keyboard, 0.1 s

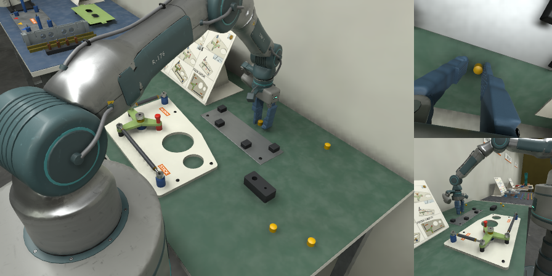R 177 677 918, 0 100 0, -59 0 81, 31. Base. Camera 684, 0 64 77, 100 1 0

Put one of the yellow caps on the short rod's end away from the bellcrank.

> x31
